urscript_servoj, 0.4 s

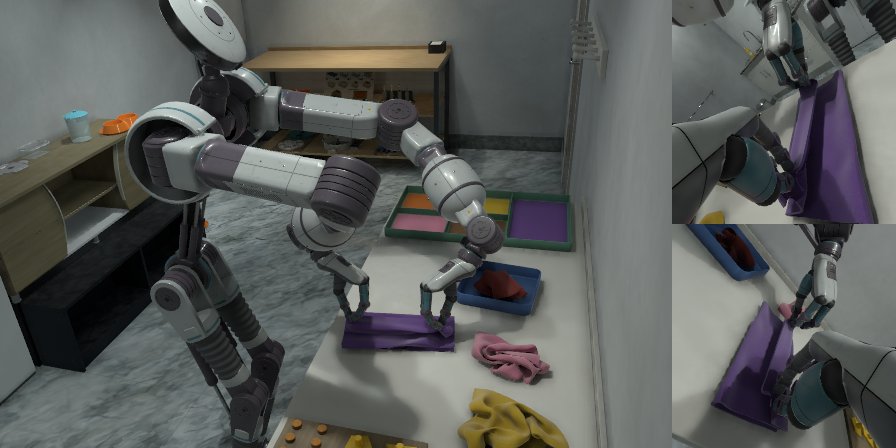R joints 109 24 -140 138 34 -97 134, 417 -136 71, 0 -29 -96, 98 -17 5, 0, tips 24 51 152, 34 72 155, 5 68 153. L joints 98 10 -114 64 -34 66 57, 650 -146 69, 0 -28 -96, 87 48 -14, 0, tips 23 -50 152, 31 -72 155, 5 -67 154. Torso joints 530. Base. Camera 716 -1452 1024, -21 87 -45, 98 20 -7
servoj([1.8939, 0.4197, -2.4443, 2.4165, 0.5904, -1.6901, 2.3304]) # right
rq_move(255) # right
set_thumb([0.024, 0.051, 0.152]) # right
set_index([0.034, 0.072, 0.155]) # right
set_middle([0.005, 0.068, 0.153]) # right
servoj([1.7028, 0.1691, -1.9903, 1.1227, -0.5881, 1.1468, 0.9894]) # left
rq_move(255) # left
set_thumb([0.023, -0.050, 0.152]) # left
set_index([0.031, -0.072, 0.155]) # left
set_middle([0.005, -0.067, 0.154]) # left
set_torso([0.530])
set_base([0.000, 0.000, 0.0000])

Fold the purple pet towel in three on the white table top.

servoj([1.7530, 0.5476, -2.3345, 2.4018, 0.4112, -1.6233, 2.2919]) # right
set_thumb([0.025, 0.077, 0.140]) # right
set_index([0.029, 0.049, 0.145]) # right
set_middle([0.006, 0.061, 0.150]) # right
servoj([1.7417, 0.1412, -2.0883, 1.1067, -0.6413, 1.1789, 1.0892]) # left
set_thumb([0.025, -0.077, 0.140]) # left
set_index([0.029, -0.049, 0.146]) # left
set_middle([0.006, -0.059, 0.150]) # left
